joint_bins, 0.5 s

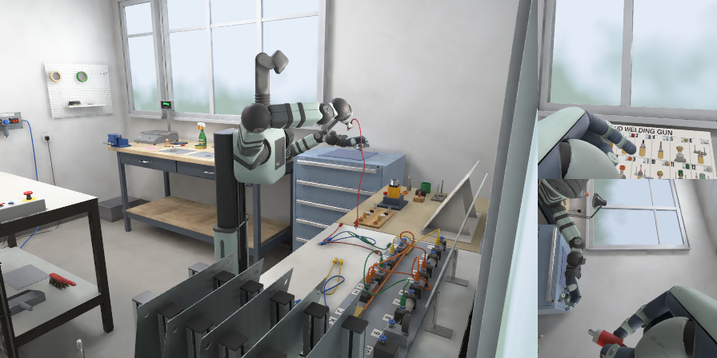R joints 150 54 46 112 -16 -40 -96, 424 -55 480, 41 67 -62, -45 74 50, 2, tips 16 29 105, 14 49 106, 6 38 52, -8 36 47. L joints 149 124 57 121 38 -10 -54, 449 383 320, 55 -72 -42, -81 -36 -45, 17, tips 13 -19 105, 13 -60 105, 6 -37 62, -8 -34 55. Torso joints 792. Base. Camera 588 -1508 632, -31 92 -25, 95 32 -1

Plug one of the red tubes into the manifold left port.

142 142 130 128 124 128 122 0 128 123 131 127 133 131 128 128 128 128 129 127 128 128 127 127 128 128 128 54 128 128 128 128 128 128 128 128 128 128 128 128 128 128 128 128
